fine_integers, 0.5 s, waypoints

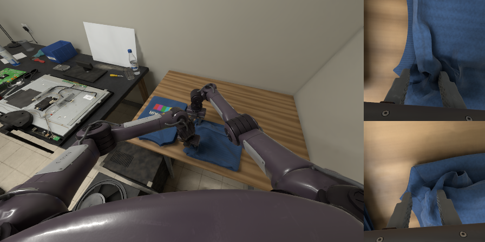R 588 -144 29, -11 -6 -99, -43 -90 10, 36. L 432 -88 33, 12 -19 -97, -43 -90 12, 42. Base. Head -5 54. Camera 130 -7 692, 58 -5 -81, -9 -100 0
58778,-14351,2944,29746,-6821,-1380,3584,43240,-8816,3336,29025,-6390,2412,4197,0,0,0,-884,9427

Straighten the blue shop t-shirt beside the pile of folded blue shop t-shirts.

58702,-14276,2339,29750,-6821,-1382,3583,43283,-8580,2245,29035,-6382,2423,4197,-6,18,-2,-875,9426
